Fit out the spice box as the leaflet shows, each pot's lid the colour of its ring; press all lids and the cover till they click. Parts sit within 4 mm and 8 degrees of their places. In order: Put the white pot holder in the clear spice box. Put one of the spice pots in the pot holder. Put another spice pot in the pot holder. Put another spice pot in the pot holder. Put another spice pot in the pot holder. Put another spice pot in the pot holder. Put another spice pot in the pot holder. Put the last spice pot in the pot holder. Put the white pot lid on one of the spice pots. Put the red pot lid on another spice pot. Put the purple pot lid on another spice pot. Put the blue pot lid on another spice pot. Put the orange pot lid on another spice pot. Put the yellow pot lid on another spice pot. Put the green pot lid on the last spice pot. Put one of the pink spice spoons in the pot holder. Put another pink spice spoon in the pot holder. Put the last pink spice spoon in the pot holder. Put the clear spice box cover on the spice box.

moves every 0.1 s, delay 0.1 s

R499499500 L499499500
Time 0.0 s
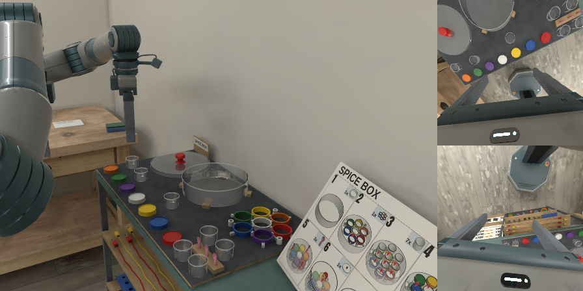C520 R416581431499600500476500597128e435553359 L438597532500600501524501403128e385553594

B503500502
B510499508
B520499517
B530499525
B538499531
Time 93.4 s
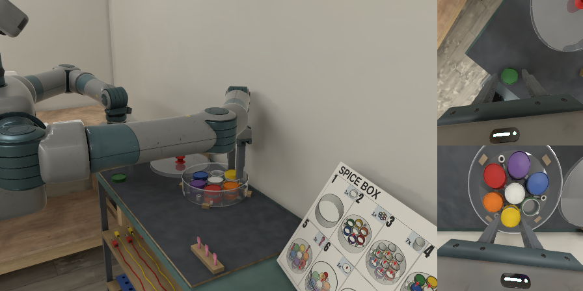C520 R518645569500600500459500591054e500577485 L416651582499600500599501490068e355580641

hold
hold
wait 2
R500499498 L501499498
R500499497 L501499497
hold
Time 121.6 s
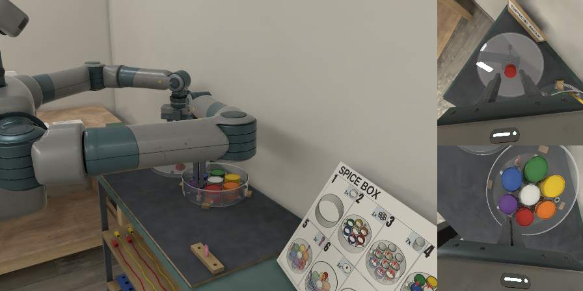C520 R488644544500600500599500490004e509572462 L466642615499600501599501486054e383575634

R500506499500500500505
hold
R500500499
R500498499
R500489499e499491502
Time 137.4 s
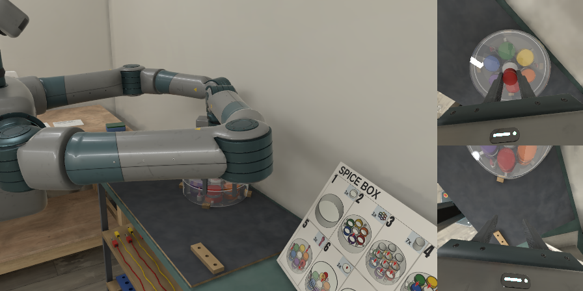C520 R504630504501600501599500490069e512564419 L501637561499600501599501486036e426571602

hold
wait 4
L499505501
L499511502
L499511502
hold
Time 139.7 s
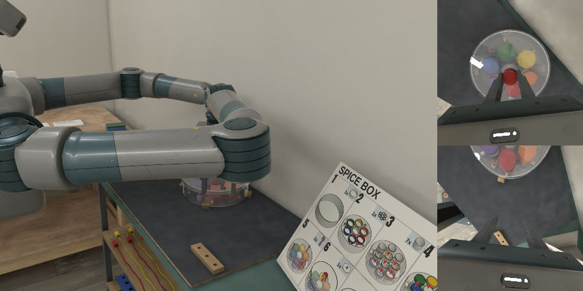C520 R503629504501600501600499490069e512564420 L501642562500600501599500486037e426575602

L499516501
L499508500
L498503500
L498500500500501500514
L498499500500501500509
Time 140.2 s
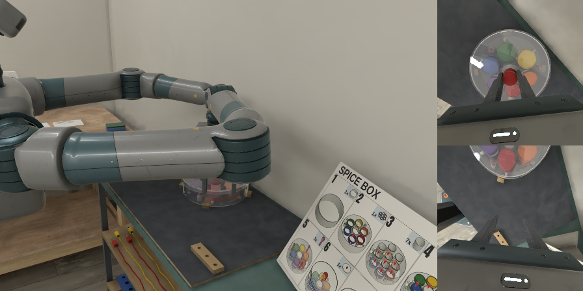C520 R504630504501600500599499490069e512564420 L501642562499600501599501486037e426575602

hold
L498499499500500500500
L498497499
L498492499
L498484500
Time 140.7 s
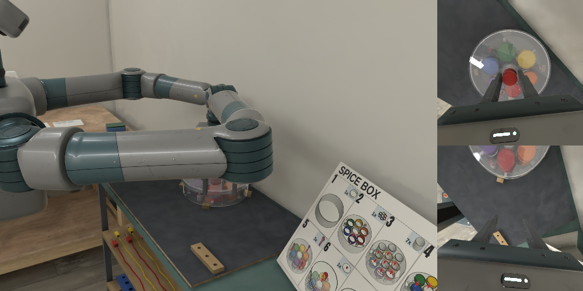C520 R504630504501600501599499490069e512564420 L502642562499600501599501486046e426575602

L499471500
L499459500
L494450499
L485448497500500500525
L468456493
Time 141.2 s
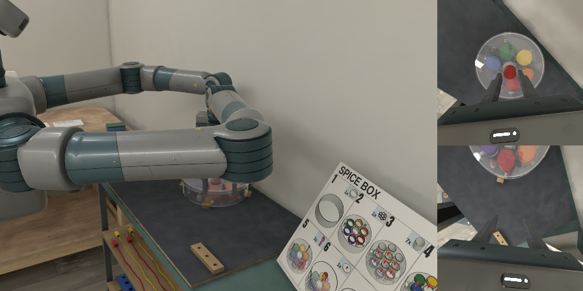C520 R504630504501600501599500490069e512564420 L501631561499600501599501486046e426568602

L452467489
L439479487
L436488486
L443497487e475498522
L456505488e482502516
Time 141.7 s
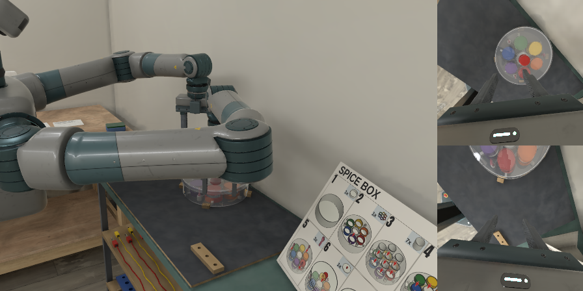C520 R504630504501600501599500490069e512564420 L484618558500600501599500486071e417561610

L472507492e490503509
Le496504504
hold
hold
hold
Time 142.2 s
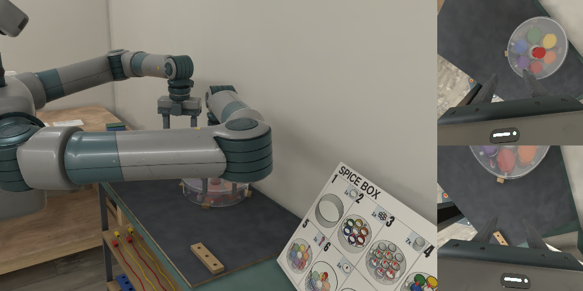C520 R504630504501600500599500490069e512564420 L473620556500600501599501486071e412561615

hold
hold
hold
hold
hold
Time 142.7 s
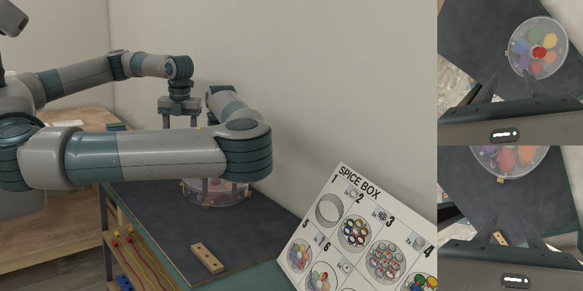C520 R504630504501600500599499490069e512564420 L473620556499600501599501486071e412561615

hold
hold
hold
hold
hold
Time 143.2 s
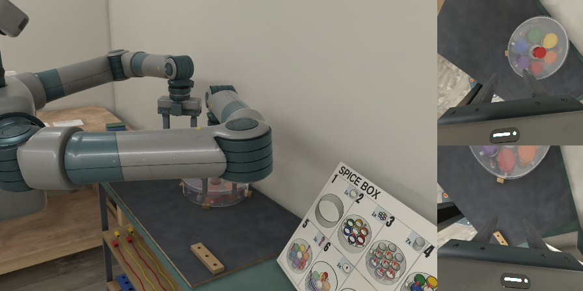C520 R504630504501600500599499490069e512564420 L473620556499600501599501486071e412561615

done
